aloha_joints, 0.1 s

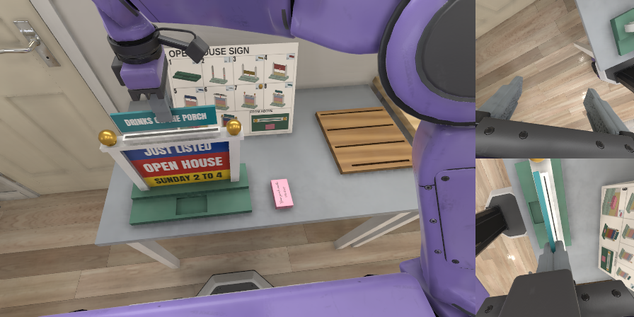R joints 145 -12 54 69 128 98 115, 443 104 1083, 0 0 -100, 100 1 0, 5. L joints 123 70 83 72 -18 -159 -146, 476 530 1102, 0 0 -100, -60 -80 0, 94. Torso joints 680. Base. Head -6 56. Camera 121 -6 1384, 56 -6 -83, -10 -99 0
[2.142, 1.228, 1.457, 1.257, -0.308, -2.768, -2.551, 1.00, 2.533, -0.202, 0.944, 1.204, 2.239, 1.711, 2.004, 0.05, 0.680, 0.000, 0.000, 0.000, -0.103, 0.977]

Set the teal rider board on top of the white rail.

[2.142, 1.229, 1.457, 1.257, -0.308, -2.768, -2.551, 1.00, 2.525, -0.199, 0.945, 1.223, 2.242, 1.680, 2.026, 0.00, 0.680, 0.000, 0.000, 0.000, -0.103, 0.977]
